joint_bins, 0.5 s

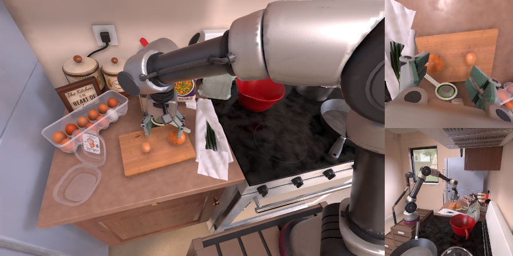R joints -47 23 97 0 60 64, 685 277 111, 0 1 -100, 28 96 1, 90. Camera 291 320 584, 61 -22 -76, -25 -96 7

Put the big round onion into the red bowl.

139 119 142 127 121 159 205
